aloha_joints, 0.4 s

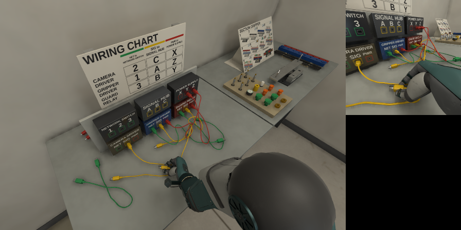R joints -76 32 139 -46 58, 143 487 15, -38 58 -72, 84 55 0, 2, tips 14 34 124, 16 58 126, 7 44 67. Torso joints 598. Base. Head 53 49. Camera -12 235 698, 40 52 -75, 79 -61 0
[-1.328, 0.562, 2.424, -0.804, 1.016, 0.02, 0.014, 0.034, 0.124, 0.016, 0.058, 0.126, 0.007, 0.044, 0.067, 0.598, 0.000, 0.000, 0.000, 0.918, 0.849]

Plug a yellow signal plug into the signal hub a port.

[-1.328, 0.562, 2.424, -0.804, 1.016, 0.00, 0.016, 0.039, 0.124, 0.016, 0.051, 0.124, 0.007, 0.044, 0.067, 0.598, 0.000, 0.000, 0.000, 0.918, 0.849]
